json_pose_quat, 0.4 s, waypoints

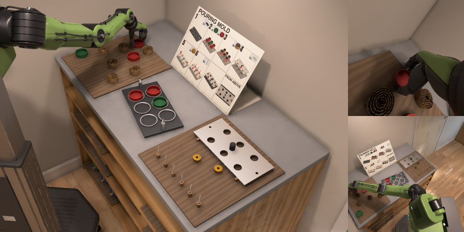R 702 -393 29, 0 0 -100, 87 -50 0, 53, tips 15 10 124, 24 77 126, 6 78 125, -10 41 60. Base. Camera -946 -685 1120, 72 5 -69, 8 -100 1
{"arm": {"position": [0.702, -0.393, 0.029], "rotation": [0.000, 0.865, 0.502, 0.001], "gripper": 0.053, "thumb": [0.015, 0.010, 0.124], "index": [0.024, 0.077, 0.126], "middle": [0.006, 0.078, 0.125], "ring": [-0.010, 0.041, 0.060]}, "base": [0.000, 0.000, 0.000]}

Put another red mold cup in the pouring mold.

{"arm": {"position": [0.696, -0.393, 0.088], "rotation": [0.001, 0.875, 0.484, 0.001], "gripper": 0.038, "thumb": [0.015, 0.028, 0.122], "index": [0.023, 0.068, 0.124], "middle": [0.006, 0.069, 0.123], "ring": [-0.010, 0.042, 0.056]}}
